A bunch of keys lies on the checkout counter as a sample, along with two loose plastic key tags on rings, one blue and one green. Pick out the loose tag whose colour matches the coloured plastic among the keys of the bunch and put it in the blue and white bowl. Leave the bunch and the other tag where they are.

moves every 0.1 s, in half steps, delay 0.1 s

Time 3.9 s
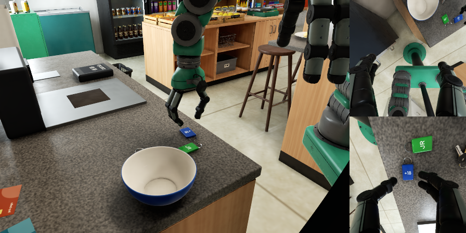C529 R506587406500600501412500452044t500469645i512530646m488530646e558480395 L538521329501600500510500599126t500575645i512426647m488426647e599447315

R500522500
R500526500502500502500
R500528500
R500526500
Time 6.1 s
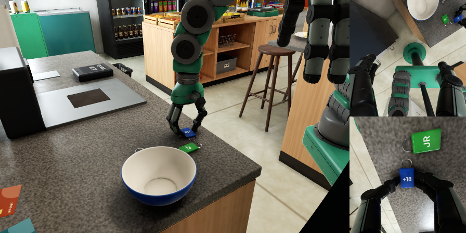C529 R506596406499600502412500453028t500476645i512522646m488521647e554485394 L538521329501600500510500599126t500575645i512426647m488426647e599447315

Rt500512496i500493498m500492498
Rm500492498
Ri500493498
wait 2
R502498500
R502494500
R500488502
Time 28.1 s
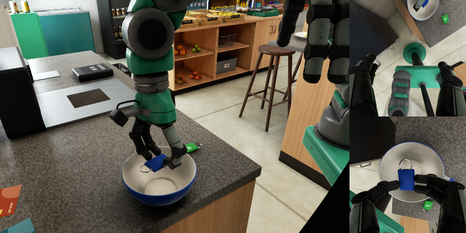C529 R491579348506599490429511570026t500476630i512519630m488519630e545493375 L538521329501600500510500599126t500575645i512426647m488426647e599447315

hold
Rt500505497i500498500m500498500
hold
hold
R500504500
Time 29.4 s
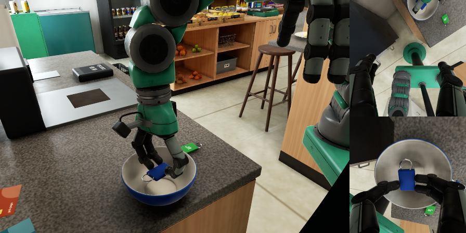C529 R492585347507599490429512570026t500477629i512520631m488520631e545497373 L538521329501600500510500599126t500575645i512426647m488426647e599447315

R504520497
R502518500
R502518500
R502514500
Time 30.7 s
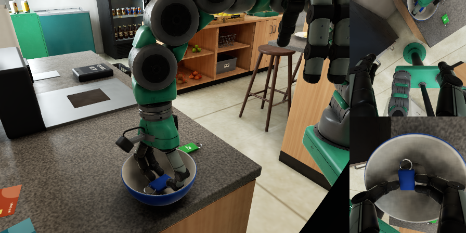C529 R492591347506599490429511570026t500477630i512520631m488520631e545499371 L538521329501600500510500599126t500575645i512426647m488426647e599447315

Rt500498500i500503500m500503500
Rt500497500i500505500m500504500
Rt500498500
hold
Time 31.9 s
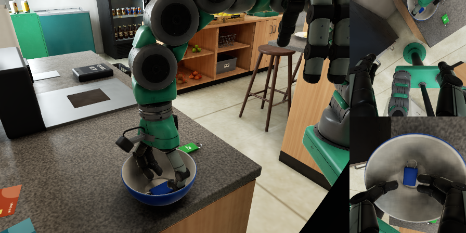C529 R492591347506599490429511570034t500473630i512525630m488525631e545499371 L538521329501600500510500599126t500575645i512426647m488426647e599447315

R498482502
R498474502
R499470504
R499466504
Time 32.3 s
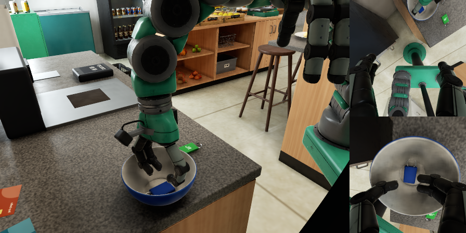C529 R492587347506599490429511570034t500473630i512525630m488525631e545497372 L538521329501600500510500599126t500575645i512426647m488426647e599447315

R497462505
R497458505
R497456507t500498500i500503500m500503500
R500456508t500493501i500508502m500509501
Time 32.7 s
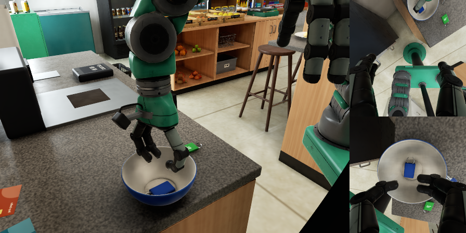C529 R492579348506599490429511570034t500473630i512525630m488525631e546493374 L538521329501600500510500599126t500575645i512426647m488426647e599447315

R500456512t500489507i500512509m500510507
R501454514t500485514i500513514m500513514
R501454516t500482514i500517513m500517513
R504458520t500482508i500517507m500519508
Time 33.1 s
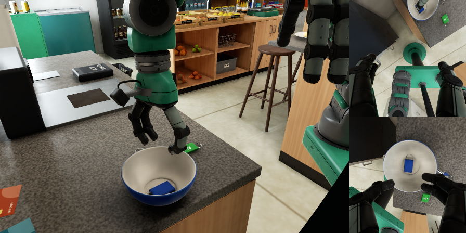C529 R492568351506599490429511570063t500459640i512540642m488539642e547486378 L538521329501600500510500599126t500575645i512426647m488426647e599447315

R505460524t500482503i500518503m500519503
R505460525t500483501i500519501m500519501
R504464528t500482500i500519500m500519500
R505468534t500486499i500511500m500511500
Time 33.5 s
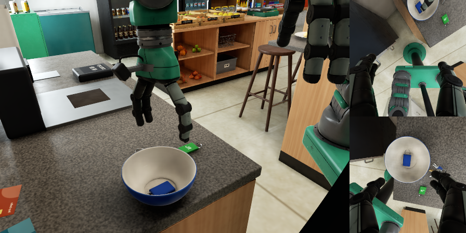C529 R493560356506599490429511570110t500436646i512563647m488563647e549481382 L538521329501600500510500599126t500575645i512426647m488426647e599447315

R507472535i500507499m500508499
R510474537t500496500i500503500m500503500
R510478537t500499500
R508484539
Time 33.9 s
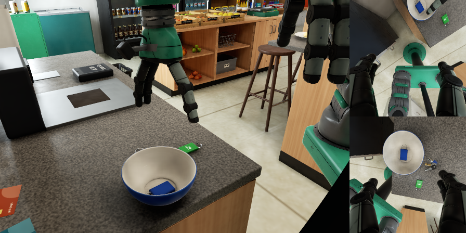C529 R494555362506599490429511570126t500425645i512573646m488574646e551478385 L538521329501600500510500599126t500575645i512426647m488426647e599447315

R507488535
R508490531
R507492525
R504496520
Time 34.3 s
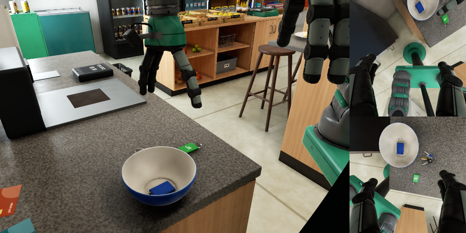C529 R496552370506599490429511570126t500425645i512574647m488574647e554474388 L538521329501600500510500599126t500575645i512426647m488426647e599447315

R502496512
R501498506
hold
hold
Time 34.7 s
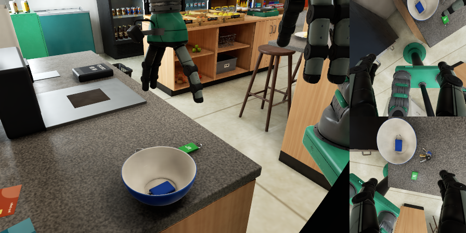C529 R497551373506599490429511570126t500425645i512574647m488574647e554474389 L538521329501600500510500599126t500575645i512426647m488426647e599447315

hold
hold
hold
hold
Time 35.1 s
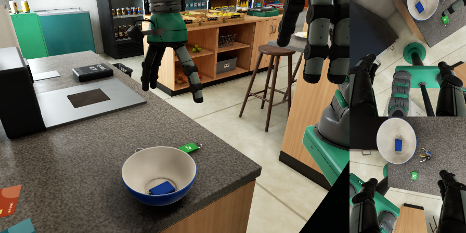C529 R497551373506599490429511570126t500425645i512574647m488574647e554474389 L538521329501600500510500599126t500575645i512426647m488426647e599447315

hold
hold
hold
hold
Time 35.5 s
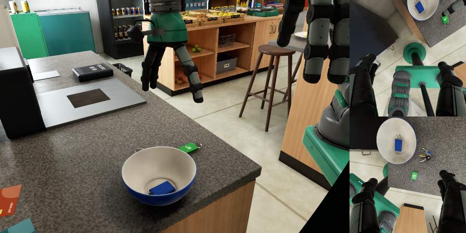C529 R497551373506599490429511570126t500425645i512574647m488574647e554474389 L538521329501600500510500599126t500575645i512426647m488426647e599447315

done
